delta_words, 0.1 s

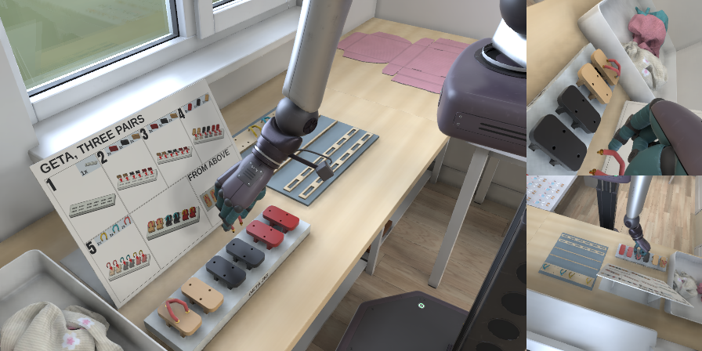R -55 595 626, -27 94 19, -61 -2 -79, 18, tips 16 23 124, 15 68 126, 7 44 68, -10 41 60, -21 40 55. Base. Camera 703, 0 61 79, 100 0 0

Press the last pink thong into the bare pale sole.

R left 26 near 67 tipaway 0 close 15t500504499i500496499m500500501r500500500l501500501 B500500500
